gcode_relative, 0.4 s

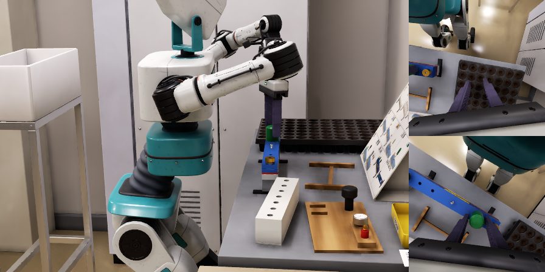R 326 39 121, 0 0 -100, -32 95 0, 50. L 329 293 172, 0 0 -100, -24 97 0, 38. Base. Camera 252 -1898 615, -7 96 -25, 100 7 -3

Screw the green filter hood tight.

T1 G91 G1 X0.3 Y-0.2 Z0.1 A0.2 B0.1 C32.1 S35.9
